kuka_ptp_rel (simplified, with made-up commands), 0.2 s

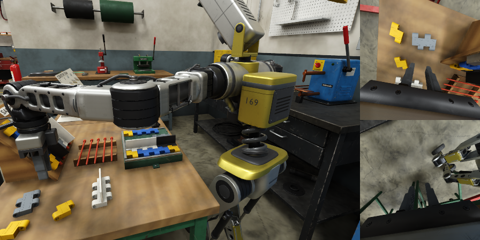R joints 87 64 -73 138 -81 100 9, 291 -215 153, 0 0 -100, -91 41 0, 28. L joints 89 118 -90 88 91 -89 43, 167 654 97, 1 -1 -100, 96 -28 1, 29. Torso joints 406. Base. Camera -410 651 412, 74 -58 -34, -61 -79 2

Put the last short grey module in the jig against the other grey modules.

L: PTP_REL {A1 -0.61, A2 -6.81, A3 -1.45, A4 -13.59, A5 0.65, A6 1.70, A7 -2.49}
